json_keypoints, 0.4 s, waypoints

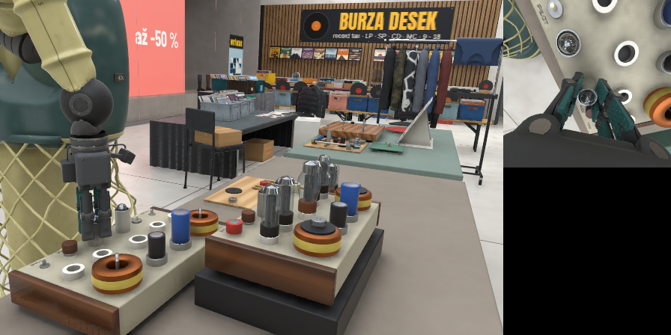R 482 -532 104, 0 0 -100, 72 -70 0, 26. Base. Camera 941 -1129 409, -25 94 -25, 96 27 4
{"arm": {"points": [482.5, -532.6, 224.3, 466.0, -516.5, 104.3, 498.9, -548.3, 104.2]}, "base": [0.0, 0.0, 0.000]}

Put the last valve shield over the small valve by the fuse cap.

{"arm": {"points": [482.8, -533.2, 223.8, 461.0, -512.1, 103.9, 504.1, -553.9, 103.7]}, "base": [0.1, 0.1, 0.000]}
